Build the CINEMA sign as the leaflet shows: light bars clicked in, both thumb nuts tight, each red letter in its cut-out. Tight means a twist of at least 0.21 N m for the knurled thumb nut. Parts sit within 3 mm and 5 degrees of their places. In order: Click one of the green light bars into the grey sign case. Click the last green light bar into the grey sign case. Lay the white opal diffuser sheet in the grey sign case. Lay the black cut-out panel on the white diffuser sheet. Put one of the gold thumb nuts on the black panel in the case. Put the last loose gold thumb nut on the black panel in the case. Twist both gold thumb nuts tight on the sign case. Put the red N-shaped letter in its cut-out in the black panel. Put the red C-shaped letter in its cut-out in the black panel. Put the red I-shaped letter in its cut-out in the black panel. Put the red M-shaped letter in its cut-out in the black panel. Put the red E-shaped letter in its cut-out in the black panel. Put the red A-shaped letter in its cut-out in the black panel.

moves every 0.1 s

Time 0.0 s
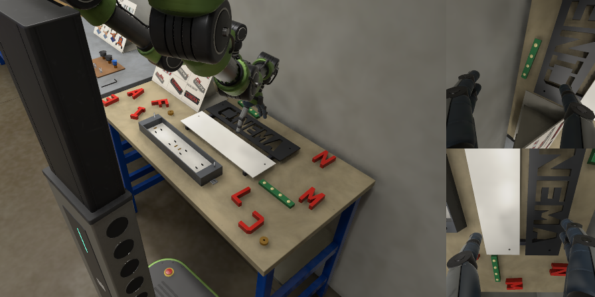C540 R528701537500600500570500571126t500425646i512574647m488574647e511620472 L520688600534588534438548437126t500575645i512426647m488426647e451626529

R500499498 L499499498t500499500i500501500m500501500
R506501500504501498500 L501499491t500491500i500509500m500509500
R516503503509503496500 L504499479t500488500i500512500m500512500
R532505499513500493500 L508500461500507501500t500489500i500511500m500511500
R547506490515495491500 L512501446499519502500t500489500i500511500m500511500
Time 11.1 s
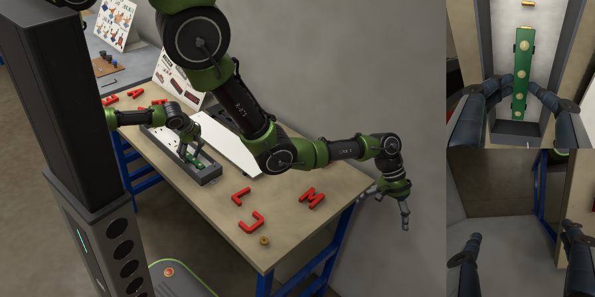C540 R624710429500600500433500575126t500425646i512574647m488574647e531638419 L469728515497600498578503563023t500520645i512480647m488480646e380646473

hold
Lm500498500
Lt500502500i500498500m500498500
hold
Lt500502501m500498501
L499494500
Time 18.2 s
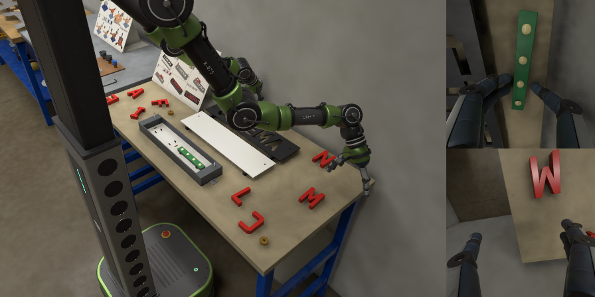C540 R607711465500600500442500581126t500425646i512574647m488574647e513638465 L534731604498600499585502553032t500525646i512476647m488476647e452629566

L498507500
hold
hold
hold
hold
Lt500496500i500504500m500505500
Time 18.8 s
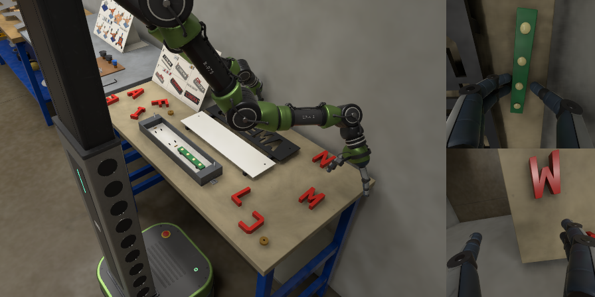C540 R607711465500600500442500581126t500425646i512574647m488574647e513638465 L535732604498600500585502553031t500524645i512476647m488476647e455626567

Lt500492500i500508500m500508500
Lt500496499i500504499m500504499
Lt500490497i500508498m500508498
Lt500485494i500512496m500512496
Lt500485494i500512496m500512496
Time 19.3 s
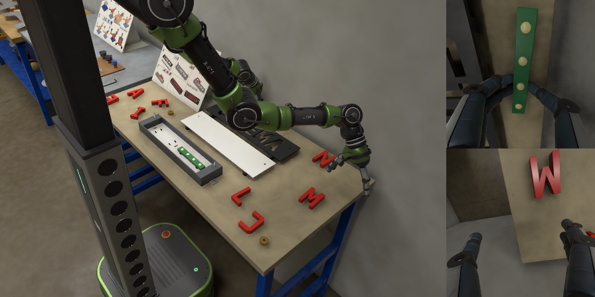C540 R607711465500600500442500581126t500425646i512574647m488574647e513638465 L535732604498600500585502553020t500518644i512482646m488482646e455626567

L497497500
L497489500
L497479499
L491468495
L483461491
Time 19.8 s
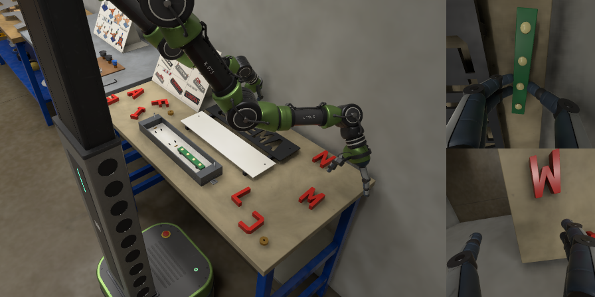C540 R607711465500600500442500581126t500425646i512574647m488574647e513638465 L534726604498600500585502553019t500518644i512482646m488482646e447633564

L469461483500499500500
L456465475499498500500
L444471469499497501500
L439476467
L438481466500497501500
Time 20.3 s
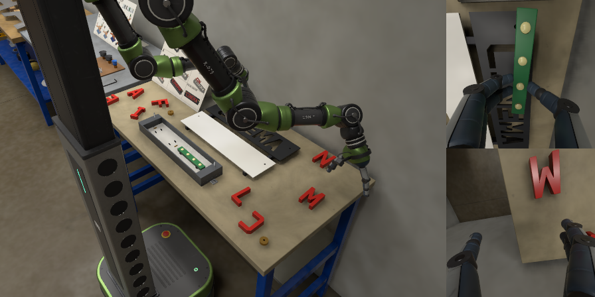C540 R607711465500600500442500581126t500425646i512574647m488574647e513638465 L515711593498600499583502556019t500518644i512482646m488482646e421647552

L439486466500497501500
L438492464499497501500
L437496462499497501500
L437498461499497501500
L437499461499497501500
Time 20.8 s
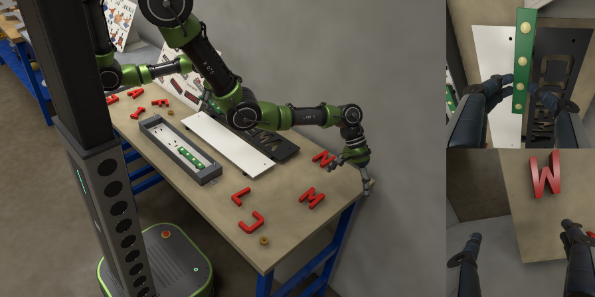C540 R607711465500600500442500581126t500425646i512574647m488574647e513638465 L487707576498600499580502559019t500518644i512482646m488482646e391650540

L438500463499497501500
L438501464499497502500
L438503464499497501500
L438506464499497501500
L439511464
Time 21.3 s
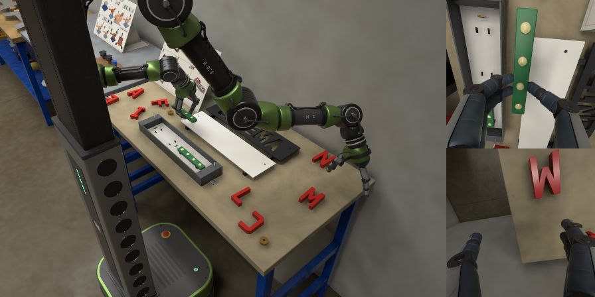C540 R607711465500600500442500581126t500425646i512574647m488574647e513638465 L459708560497600498577504563019t500518644i512482646m488482646e362644537

L442516465
L454524473500499501500
L468529482
L484530491
L494526495499500500500
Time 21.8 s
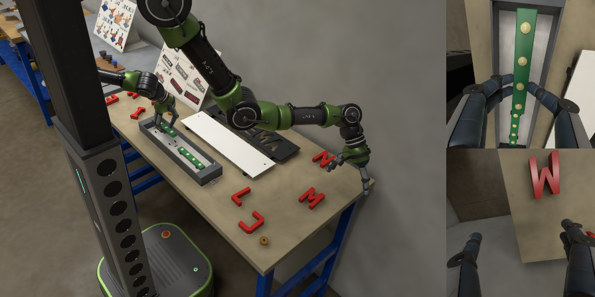C540 R607710465500600500442500581126t500425646i512574647m488574647e513638465 L441719549496600498576504564019t500518644i512482646m488482646e348637548

L499517498
hold
L499501499
hold
hold
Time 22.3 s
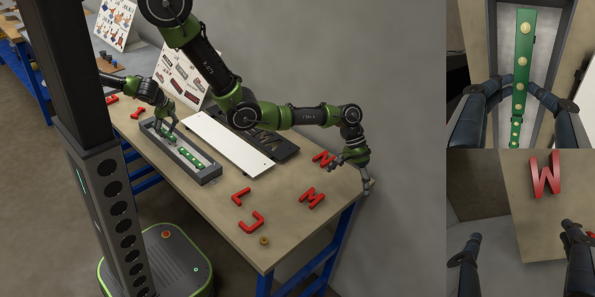C540 R607710465500600500442500581126t500425646i512574647m488574647e513638465 L441723548496600497576505564019t500518644i512482646m488482646e349637548

L501505499500501500500
L502511497500502500500
L502513497
L501511498
hold
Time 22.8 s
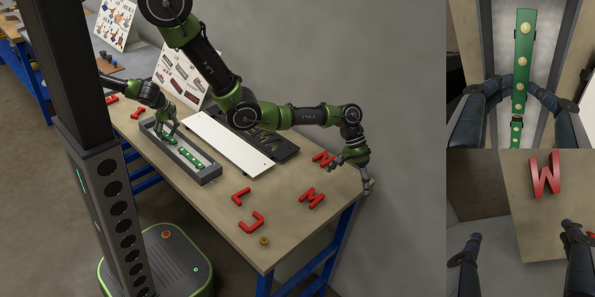C540 R607711465500600500442500581126t500425646i512574647m488574647e513638465 L441727548496600497578505563019t500518644i512482646m488482646e351638548

hold
hold
L499501499t500485495i500514495m500514495
L499502500t500483494i500516494m500516494
L499504500t500483493
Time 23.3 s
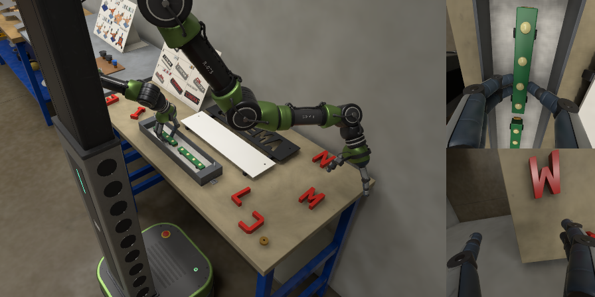C540 R607710465500600500442500581126t500425646i512574647m488574647e513638465 L442728547496600497578505563018t500517644i512482646m488482646e351638548

L499505500
Lt500483493
hold
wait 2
L499499500500500500500
L499498500
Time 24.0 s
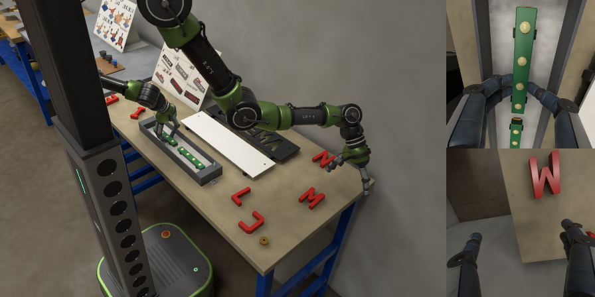C540 R607711465500600500442500581126t500425646i512574647m488574647e513638465 L441728547496600497578504563018t500517644i512482646m488482646e351638548

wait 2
Lt500487495i500513495m500513495
Lt500496499i500504499m500504499
Lt500501500i500499500m500499500
Lt500502500i500498500m500498500
Lt500502500i500498500m500498500
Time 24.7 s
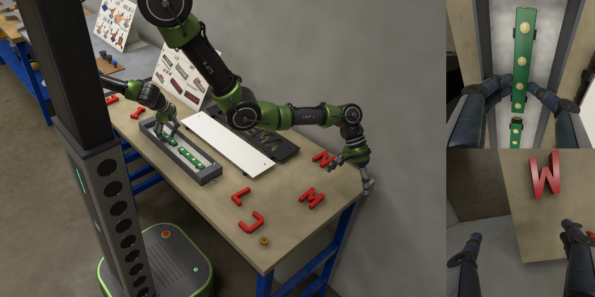C540 R607710465500600500442500581126t500425646i512574647m488574647e513638465 L442728548496600497578505563023t500520644i512479646m488479647e351638548

hold
Lt500501500
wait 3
L499499499
L499493499t500501500i500499500m500499500
L499486499t500502501m500498500
L499479500t500503501
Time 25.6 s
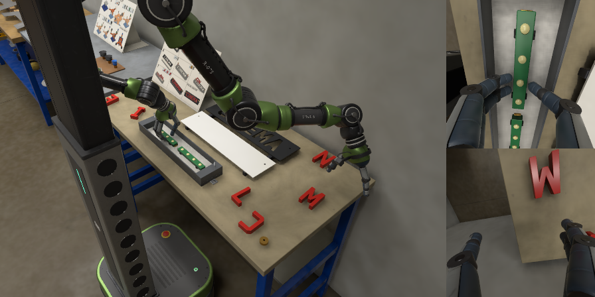C540 R607710465500600500442500581126t500425646i512574647m488574647e513638465 L442725547496600497578504563027t500522645i512478647m488478647e350638549

L499476500i500499500
L499481501
L500490500
Lt500501500
hold
hold
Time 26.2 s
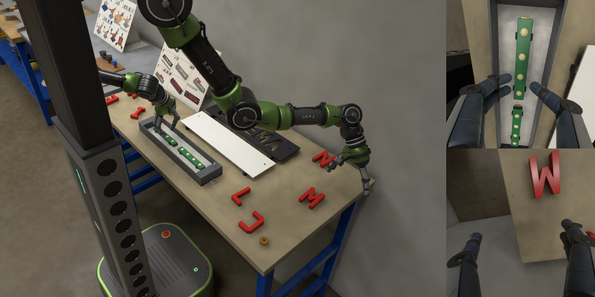C540 R607710465500600500442500581126t500425646i512574647m488574647e513638465 L442719548496600497578505563030t500524645i512477647m488477647e348637548

L503489499t500504500i500496500m500496500
L510477499t500513500i500487500m500488500
L528467497t500520500i500479500m500480500
L545466497501500499500t500526500i500474500m500474500
L560473496t500527500i500472500m500472500
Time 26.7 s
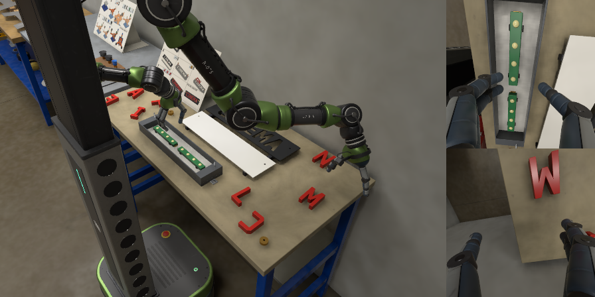C540 R607710465500600500442500581126t500425646i512574647m488574647e513638465 L451709547497600498578504563065t500542646i512459647m488460647e354640547

L567483495501499499500t500527500i500472499m500471499
L571494494501499499500t500522500i500477499m500477499
L572502494i500485499m500485499
L572511494501500498500t500508500
L569519494501500498500
